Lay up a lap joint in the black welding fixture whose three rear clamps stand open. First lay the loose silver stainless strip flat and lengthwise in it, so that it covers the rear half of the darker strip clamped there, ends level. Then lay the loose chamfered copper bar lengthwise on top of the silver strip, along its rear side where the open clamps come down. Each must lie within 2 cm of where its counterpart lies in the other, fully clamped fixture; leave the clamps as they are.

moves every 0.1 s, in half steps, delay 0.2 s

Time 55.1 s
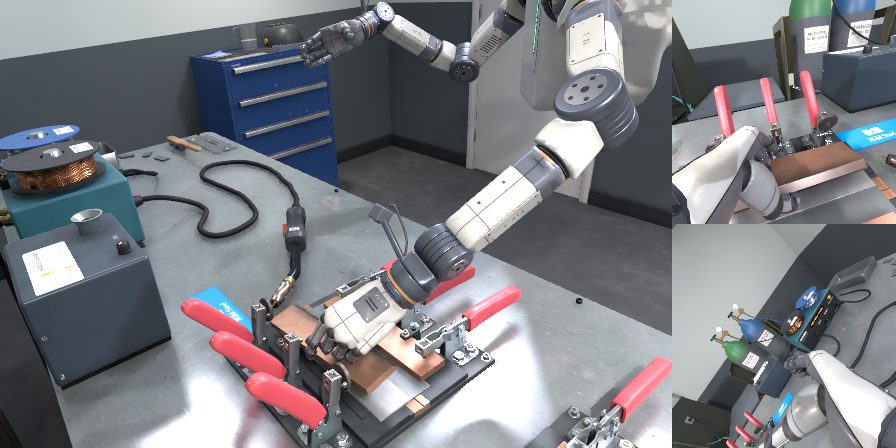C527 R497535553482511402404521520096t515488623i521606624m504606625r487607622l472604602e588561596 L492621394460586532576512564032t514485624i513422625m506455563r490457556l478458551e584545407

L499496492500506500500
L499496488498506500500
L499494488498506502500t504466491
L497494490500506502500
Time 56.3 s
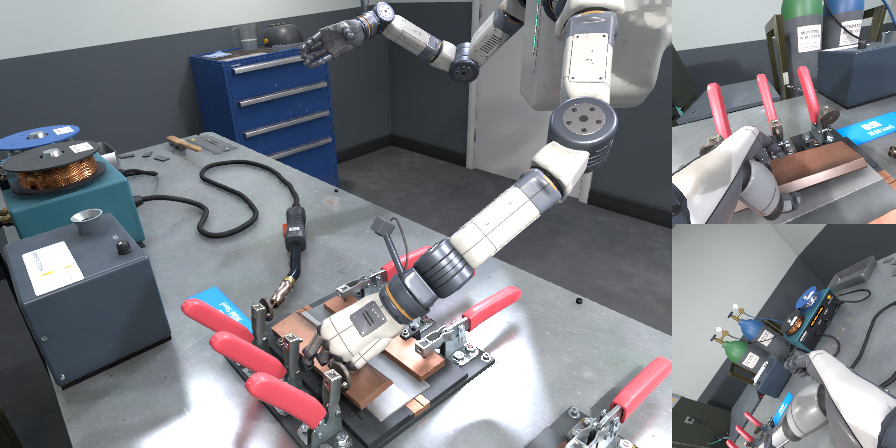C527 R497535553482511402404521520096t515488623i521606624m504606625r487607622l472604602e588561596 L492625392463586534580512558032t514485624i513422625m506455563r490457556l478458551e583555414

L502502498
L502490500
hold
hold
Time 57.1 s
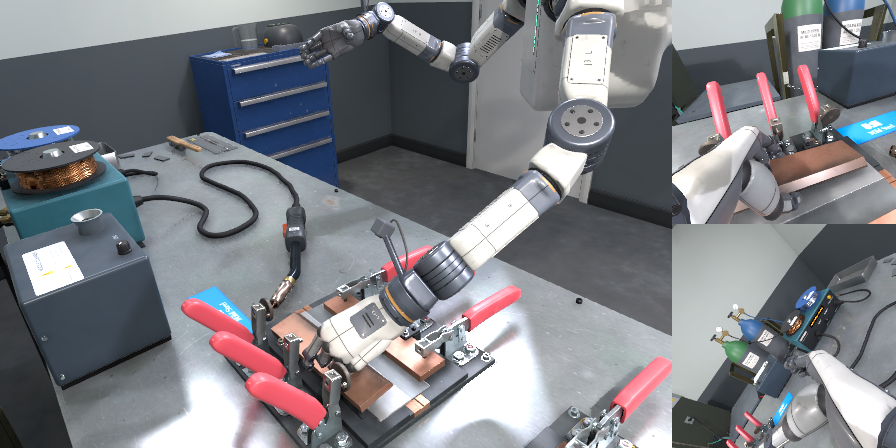C527 R497535553482511402404521520096t515488623i521606624m504606625r487607622l472604602e588562596 L491625392463586534580512558032t514485624i513422625m506455563r490457556l478458551e583556415

hold
hold
hold
hold
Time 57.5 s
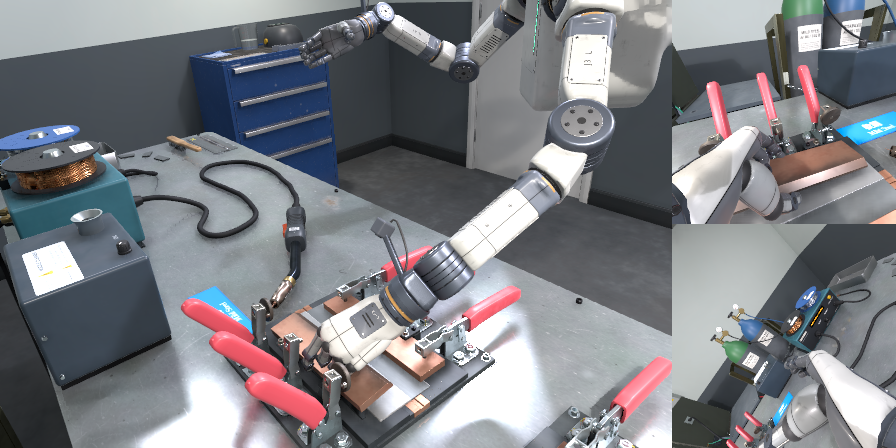C527 R497535553482511402404521520096t515488623i521606624m504606625r487607622l472604602e588561596 L491625392462586534580512558032t514485624i513422625m506455563r490457556l478458551e583556415

hold
hold
hold
Lt503466491i506536489
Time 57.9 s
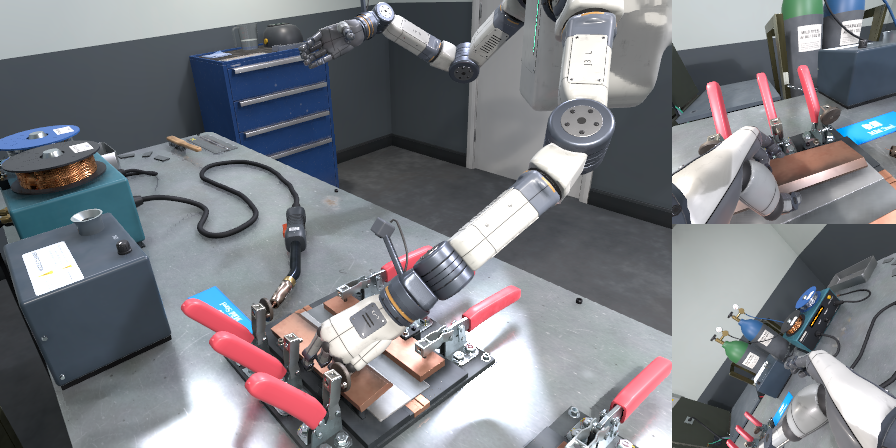C527 R497535553482511402404521520096t515488623i521606624m504606625r487607622l472604602e588561596 L491625392462586534580512558032t514485624i513422625m506455563r490457556l478458551e583556415

hold
hold
hold
L504492500500502500500t504471493i505531491
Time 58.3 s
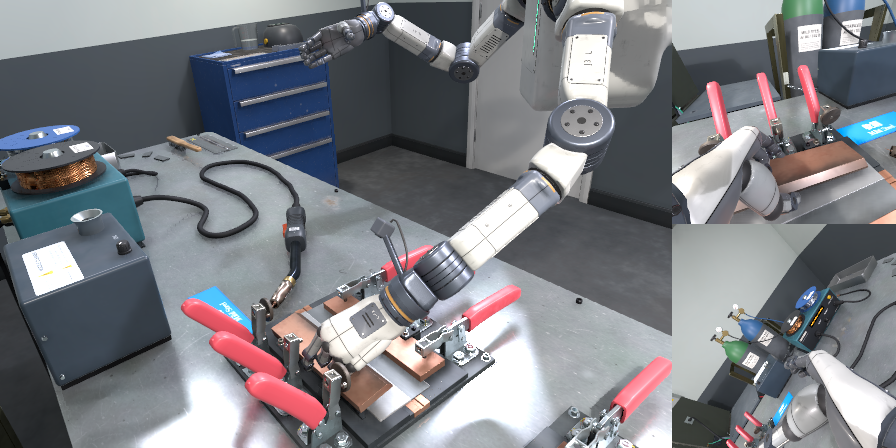C527 R497535553482511402404521520096t515488623i521606624m504606625r487607622l472604602e588561596 L491625392462586534580512558032t513485624i513422625m506455563r490457556l478458551e583556415

L504496502t501487498i502514498
L506496506t500501500i500499500
L511496507t500502500i500497500
L510496505t501504500i500497500
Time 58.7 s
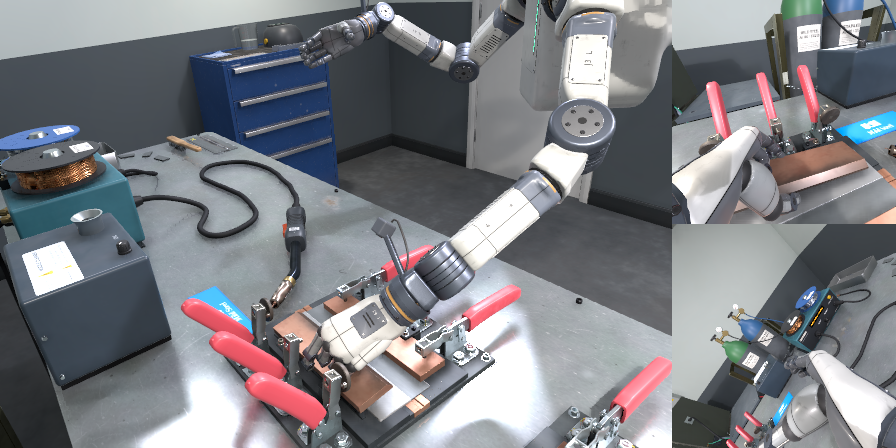C527 R497535553482511402404521520096t515488623i521606624m504606625r487607622l472604602e588561596 L492625392463586535581512558032t513485624i513422625m506455563r490457556l478458551e583556415

L510504505t502509500i501490500m500501504r500500503l500501501
L506504504t502508500i501492500m500502507r500501504l500502505
L504496502500500500500t501504500i501496500m500502508r500503504l500501504
L504478502500500502500t501501500m500500506r500502505
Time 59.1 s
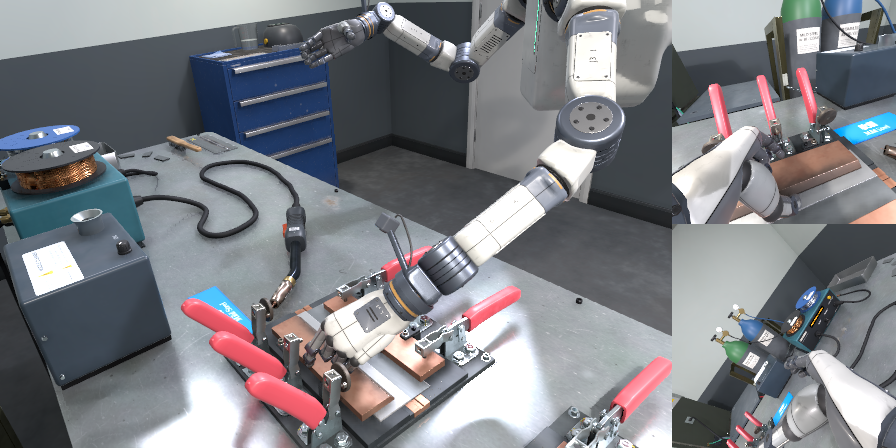C527 R497535553482511402404521520096t515488623i521606624m504606625r487607622l472604602e588561596 L493624393462586534581512558040t513491624i513416626m506455564r490458557l478459551e585555413

L506460504498502506500i501500500m500500504r500501505l500500502
L512438505497502510500r500499503
L519424509497502512500r500500502
L527430512499502514500m500500501r500500502l501500502
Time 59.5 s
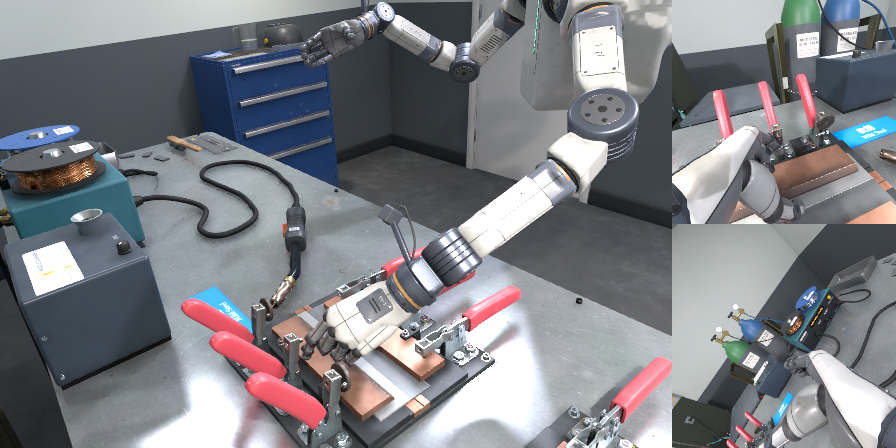C527 R497535553482511402404521520096t515488623i521606624m504606625r487607622l472604602e588561596 L494619393460585534581515557046t515495624i515412626m506457573r490460563l478460556e589551409

L535444515499502514500
L541448515497502514500
L555454518497504518500l500501501
L575462516496504522500
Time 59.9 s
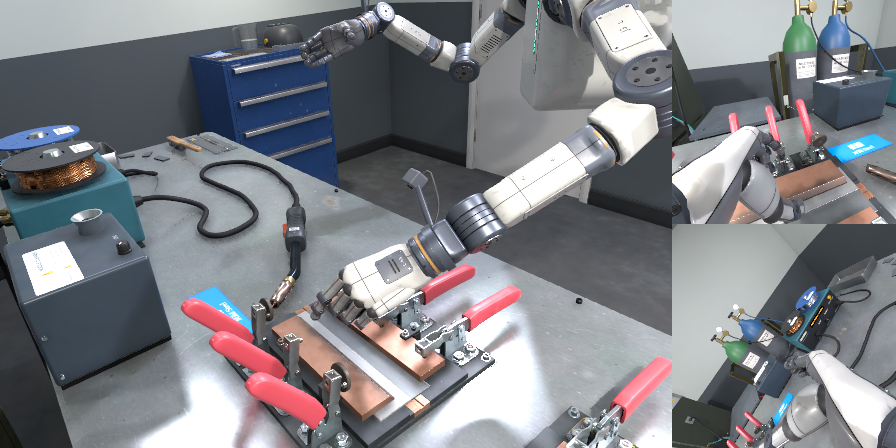C527 R497535553482511402404521520096t515488623i521606624m504606625r487607622l472604602e588562596 L499604395452582532579524556046t515495624i515412625m506457574r490460566l479460558e600539401

L585468508494502525500e628592577
L587474508494500525500e610600604
L583482512494502523500
L581486514494502523500
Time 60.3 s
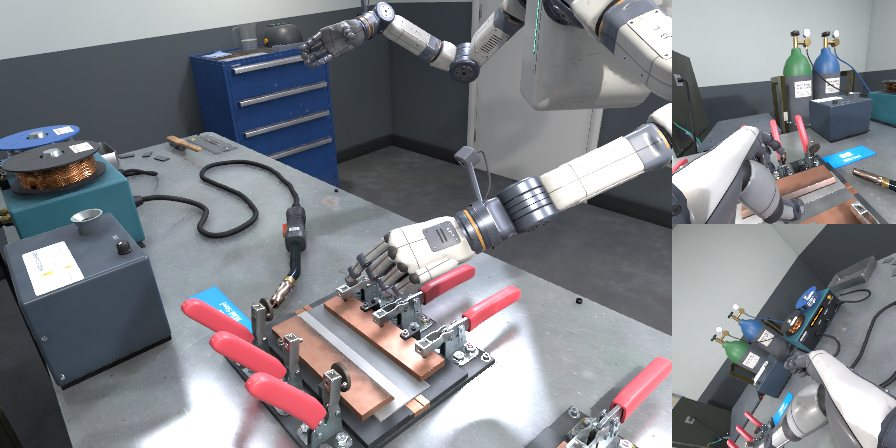C527 R497535553482511402404521520096t515488623i521606624m504606625r487607622l472604602e588562596 L514595399441574531576538553046t515495624i515412625m506457574r490460566l478461559e622548409

L577488514496502520500
L561492513497502516500
L543496509499502512500
L522500504
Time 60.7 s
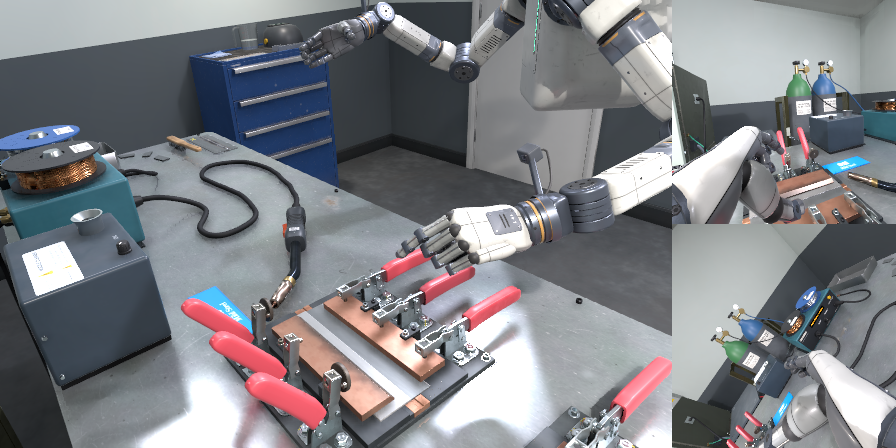C527 R497535553482511402404521520096t515488623i521606624m504606625r487607622l472604602e588562596 L531591402430565528569552551046t515495624i515412625m506457574r490460566l478461559e637564433

hold
hold
hold
L500500500
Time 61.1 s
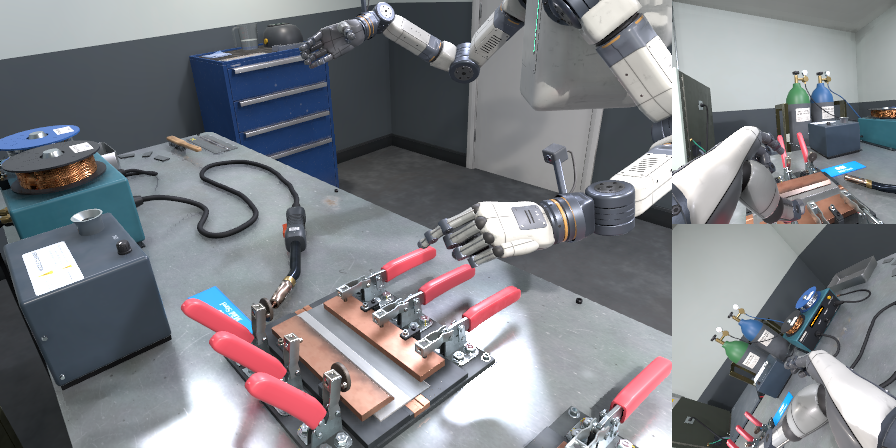C527 R497535553482511402404521520096t515488623i521606624m504606625r487607622l472604602e588562596 L536590403427562529566556550046t515495624i515412625m506457574r490460566l478461559e639567440

hold
hold
hold
hold
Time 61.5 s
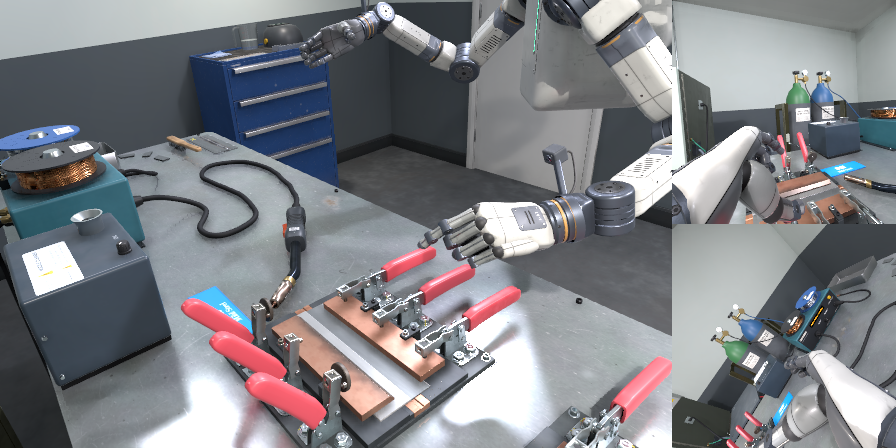C527 R497535553482511402404521520096t515488623i521606624m504606625r487607622l472604602e588562596 L536590403427562529566556550046t515495624i515412625m506457574r490460566l478461559e639567440

hold
hold
hold
hold
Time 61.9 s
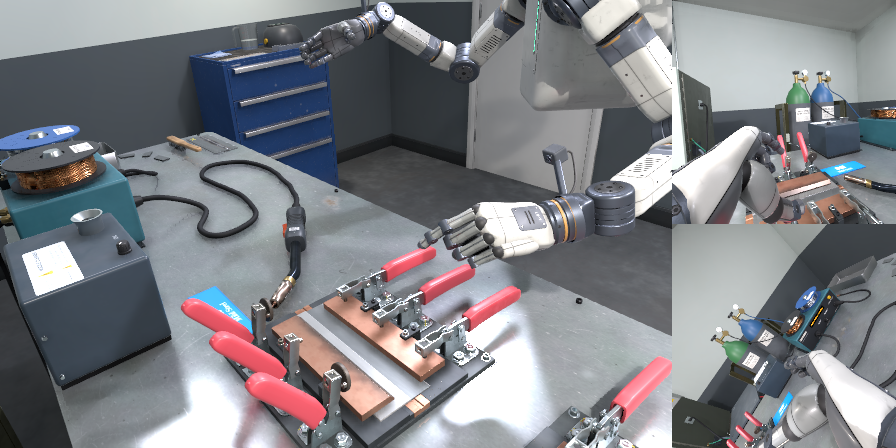C527 R497535553482511402404521520096t515488623i521606624m504606625r487607622l472604602e588562596 L536590403427562529566556550046t515495624i515412625m506457574r490460566l478461559e639567440

hold
hold
hold
hold
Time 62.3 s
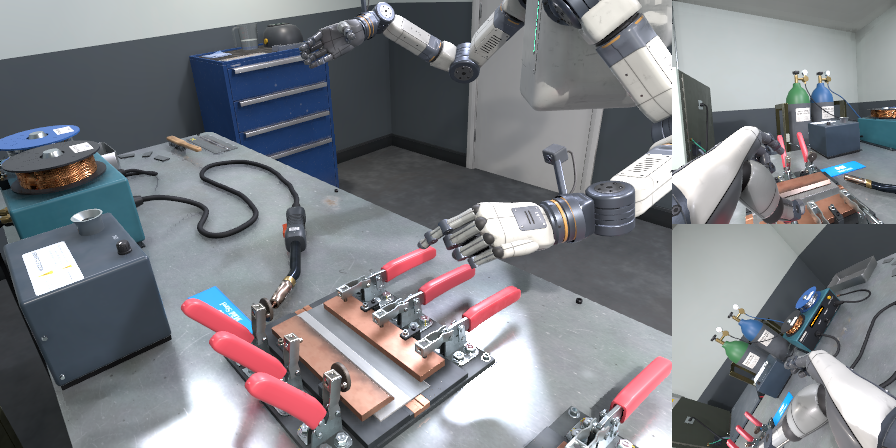C527 R497535553482511402404521520096t515488623i521606624m504606625r487607622l472604602e588562596 L536590403427562529566556550046t515495624i515412625m506457574r490460566l478461559e639567440

hold
hold
hold
hold
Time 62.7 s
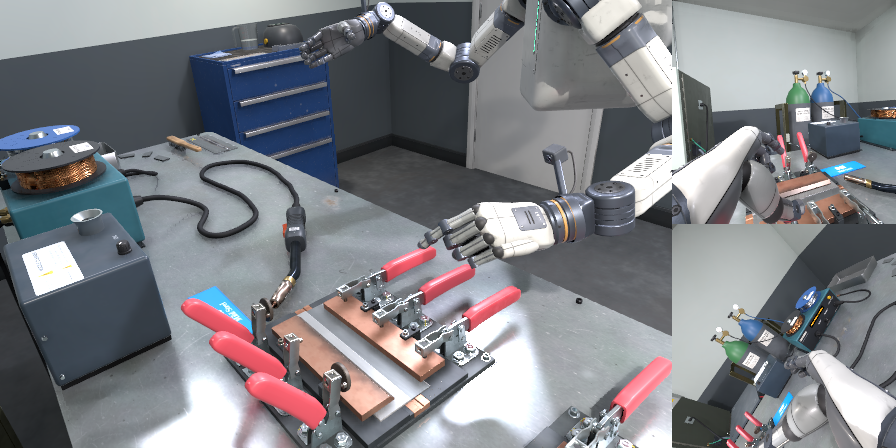C527 R497535553482511402404521520096t515488623i521606624m504606625r487607622l472604602e588562596 L536590403427562529566556550046t515495624i515412625m506457574r490460566l478461559e639567440

done
